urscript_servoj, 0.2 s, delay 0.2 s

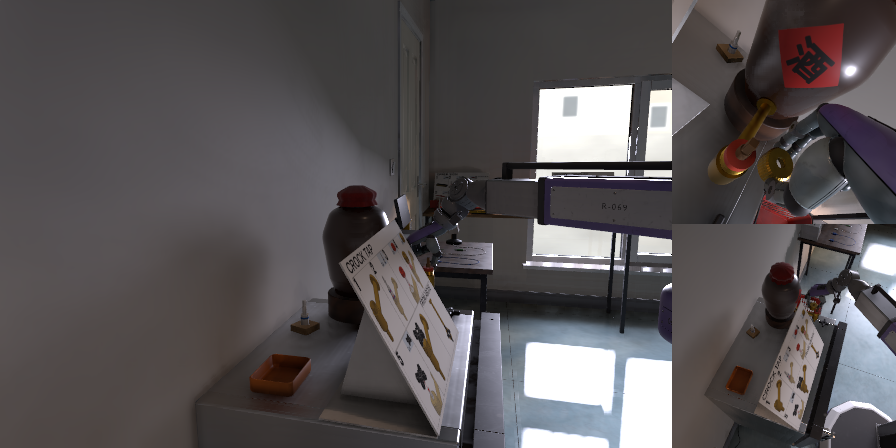R joints 56 88 129 27 -62 -49, 506 -514 991, 0 0 -100, 97 -24 0, 30, tips 15 23 122, 24 69 123, 6 68 123, -8 29 65, -17 31 57. Torso joints 711. Base. Camera 594 729 1324, 10 -98 -16, -99 -10 -2
servoj([0.9690, 1.5407, 0.129, 0.4727, -1.0808, -0.8563])
rq_move(173)
set_thumb([0.015, 0.023, 0.122])
set_index([0.024, 0.069, 0.123])
set_middle([0.006, 0.068, 0.123])
set_ring([-0.008, 0.029, 0.065])
set_little([-0.017, 0.031, 0.057])
set_torso([0.711])
set_base([0.000, 0.000, 0.0000])

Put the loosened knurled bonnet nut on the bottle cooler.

servoj([0.9872, 1.4218, 0.151, 0.5676, -1.0550, -1.0800])
rq_move(214)
set_thumb([0.017, 0.043, 0.115])
set_index([0.023, 0.056, 0.120])
set_middle([0.006, 0.060, 0.119])
set_ring([-0.008, 0.029, 0.064])
set_little([-0.016, 0.031, 0.057])
set_base([0.000, 0.000, -0.0001])
